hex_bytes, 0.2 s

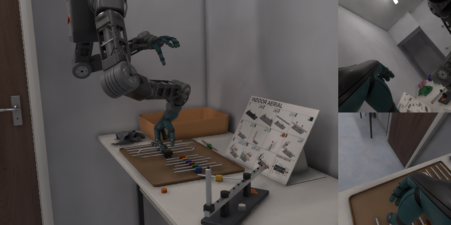R -23 453 1601, 21 91 -36, -81 37 46, 23, tips 15 28 124, 24 66 126, 6 65 125, -10 40 66. L -8 120 1973, 42 71 -56, -42 70 57, 96, tips 15 12 123, 21 -106 124, 4 -106 125, -13 -107 122. Base. Camera 579, -1 20 98, 100 4 0

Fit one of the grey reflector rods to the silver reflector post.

5F09C970A6C781B96EC3B800800800800800800800800800800800800800800800800800800000800800800800800800800800800800800800800800800
